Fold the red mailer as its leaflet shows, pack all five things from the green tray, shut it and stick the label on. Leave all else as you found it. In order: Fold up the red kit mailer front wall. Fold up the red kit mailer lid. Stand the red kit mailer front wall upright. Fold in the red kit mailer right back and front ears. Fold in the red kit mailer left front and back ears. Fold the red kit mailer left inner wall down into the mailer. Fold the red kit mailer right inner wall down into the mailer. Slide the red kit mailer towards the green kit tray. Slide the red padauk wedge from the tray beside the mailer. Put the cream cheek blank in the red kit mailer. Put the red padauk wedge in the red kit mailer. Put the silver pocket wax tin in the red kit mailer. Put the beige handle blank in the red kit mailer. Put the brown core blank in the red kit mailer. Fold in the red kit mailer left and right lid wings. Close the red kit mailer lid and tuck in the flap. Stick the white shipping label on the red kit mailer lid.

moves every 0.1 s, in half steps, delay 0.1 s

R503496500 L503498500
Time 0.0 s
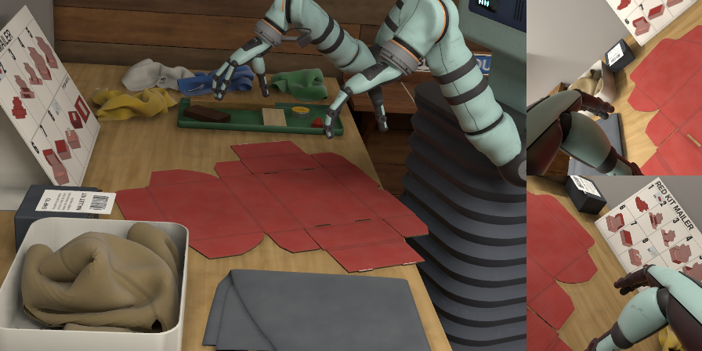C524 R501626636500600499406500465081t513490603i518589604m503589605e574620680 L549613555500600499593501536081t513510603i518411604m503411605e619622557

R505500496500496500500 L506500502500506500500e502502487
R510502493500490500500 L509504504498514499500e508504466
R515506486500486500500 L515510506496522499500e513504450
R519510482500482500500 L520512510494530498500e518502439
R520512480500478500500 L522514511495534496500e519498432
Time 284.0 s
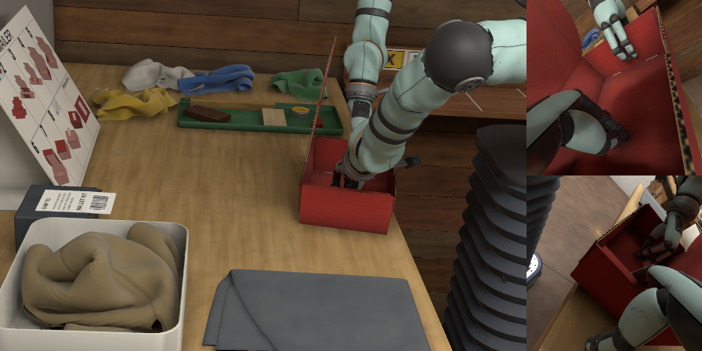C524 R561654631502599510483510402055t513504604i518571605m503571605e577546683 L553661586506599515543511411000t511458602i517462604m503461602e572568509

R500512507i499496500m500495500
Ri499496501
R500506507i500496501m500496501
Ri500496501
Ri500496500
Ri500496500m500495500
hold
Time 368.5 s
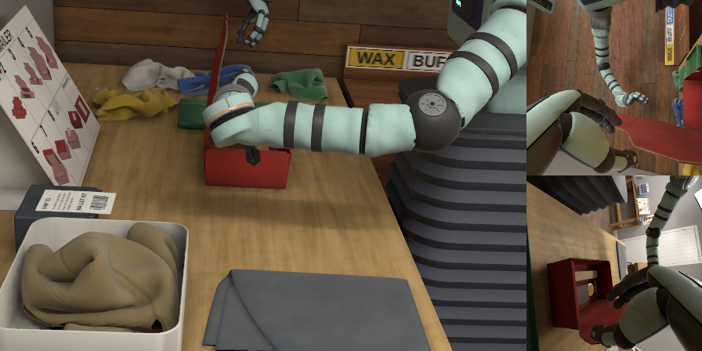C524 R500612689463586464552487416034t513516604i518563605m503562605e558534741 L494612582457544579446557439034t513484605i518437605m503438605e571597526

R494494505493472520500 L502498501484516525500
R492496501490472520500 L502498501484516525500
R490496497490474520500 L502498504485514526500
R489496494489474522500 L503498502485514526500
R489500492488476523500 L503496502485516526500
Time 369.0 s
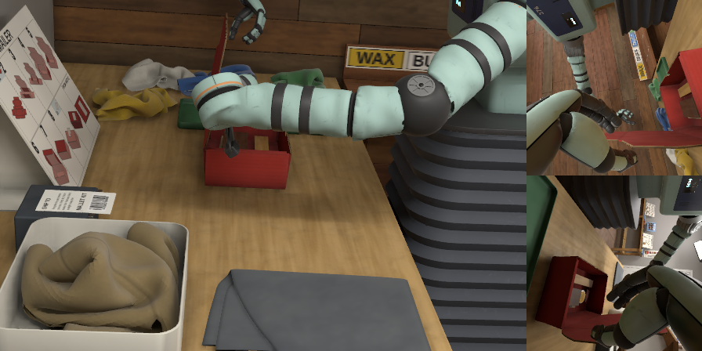C524 R497611690460576449573492432034t513516604i518563605m503562605e556539740 L493612583457544579427535441034t513484605i518437605m503438605e566591526

R487500490485478524500 L502498501485516526500
R488500489485478524500 L502498501485514526500
R488502486485478524500 L503498502485514526500
R486502485483478522500 L502496501485514526500
R487500488484480521500 L501498498486514525500
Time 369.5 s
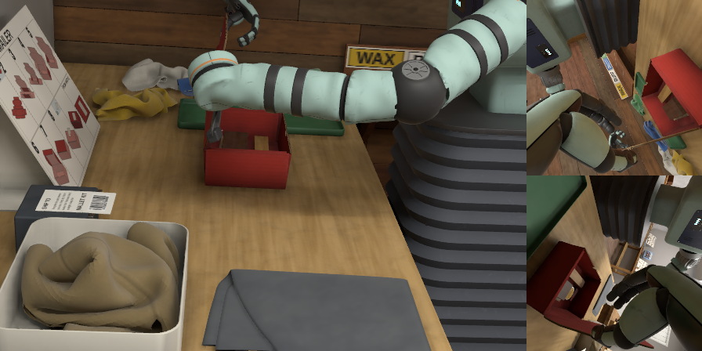C524 R493611686460557428588503453034t513516604i518563605m503562605e552547737 L493612583457544579413504450034t513484605i518437605m503438605e563586525

R490498490488484519500 L502498501490512520500
R494500491493490512500 L503498502493508512500
R499498494496496505500
L503496500499500502500
hold
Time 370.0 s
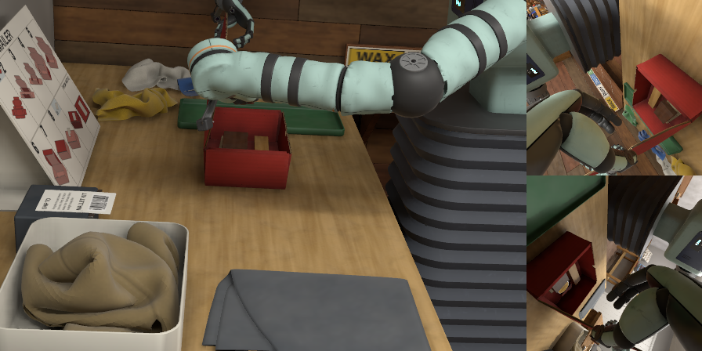C524 R491611684462546420592509462034t513516604i518563605m503562605e549552733 L493612584457544579410489457034t513484605i518437605m503438605e562583525

hold
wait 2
L504496498
R504496498
hold
hold
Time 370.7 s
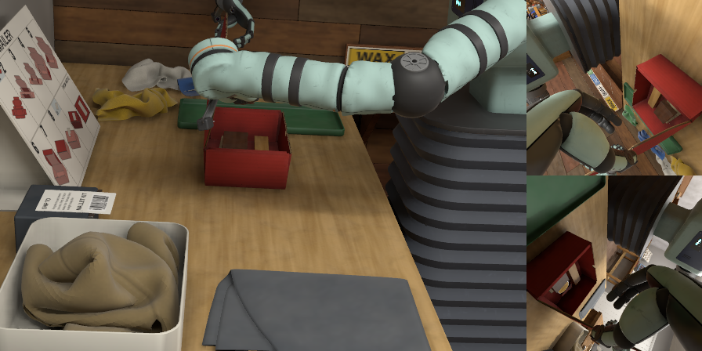C524 R491611684462546420592509462034t513516604i518563605m503562605e549552733 L493612583457544579410489457034t513484605i518437605m503438605e562583524

hold
R500500493 L501500506
R497504488 L497504510
R494506481499498502500 L495508516
R494508478 L494508521
R492510477 L493508522499498502500
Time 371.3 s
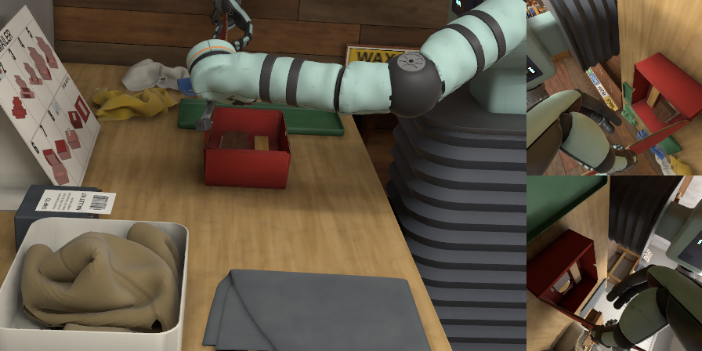C524 R490612681463546419592509463034t513516604i518563605m503562605e547553731 L492613585457544579410489457034t513484605i518437605m503438605e561584526

R494512475 L493510522
R494512475502500501500 L494510521
R492510477 L496508519
R495506484500500500500 L496506515502498501500
R498504489 L497504508
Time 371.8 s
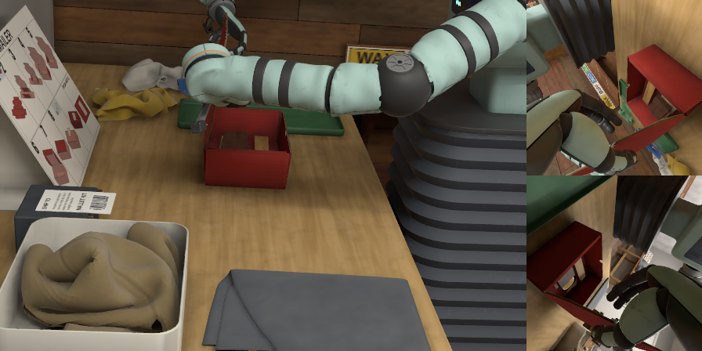C524 R487616675463546419592510463034t513516604i518563605m503562605e544557726 L490617591456544578411488457034t513484605i518437605m503438605e559585531

R500500493
L503496502
hold
hold
Rt500503500i500498500m500497500 Lt500497500i500503500m500502500
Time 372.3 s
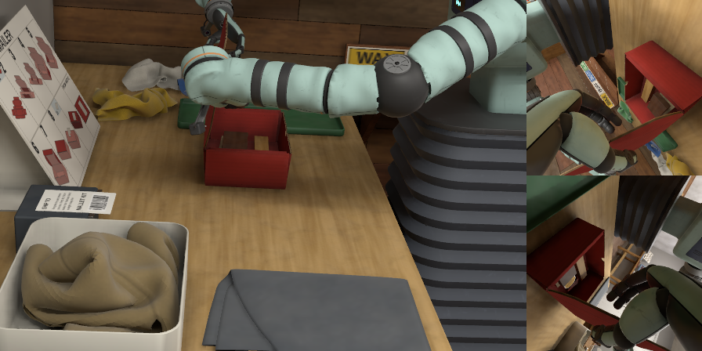C524 R486617673463546419592510463034t513516604i518563605m503562605e543558725 L489618593455544578411488456034t513484605i518437605m503438605e558586532

Rt500505500i500496500m500495500 Lt500494500i500505500m500505500
Rt500505500i500496500m500495500 Li500505500
Rt500504500i500496500m500495500 Lt500495500i500505500m500505500
Rt500504500i500496500m500495500 Lt500495500i500505500m500505500
Rt500504500i500496500m500495500 Lt500496500i500505500m500505500
